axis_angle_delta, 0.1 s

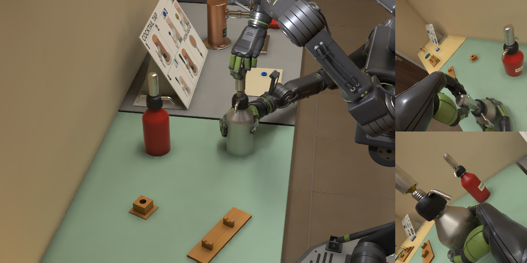R 440 104 89, -12 98 -14, 99 12 1, 66, tips 15 6 124, 21 87 125, 4 87 125, -12 89 122, -27 95 107. L 441 87 276, 4 -2 -100, -23 -97 1, 20, tips 15 -30 124, 23 -65 125, 6 -64 124, -10 -43 56, -22 -42 51. Base. Camera 25 1679 1226, 27 -77 -57, -95 -31 -2

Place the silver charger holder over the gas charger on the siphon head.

right position: 0.0 0.0 0.0; rotation: -0.54 0.84 -0.02 0.3; gripper: 5.1; thumb: 0.1 4.7 -1.0; index: 0.0 -2.3 -0.1; middle: 0.0 -1.3 -0.3; ring: 0.1 -0.8 -0.1; little: 0.1 -0.3 0.1
left position: 0.0 0.1 -0.7; rotation: -0.56 -0.83 -0.01 0.8; gripper: 0.5; thumb: 0.3 -2.5 -0.9; index: -0.2 1.4 -0.5; middle: 0.0 1.1 -0.5; ring: 0.0 0.0 0.0; little: 0.0 0.0 0.0
base: 0.0 0.0 0.0
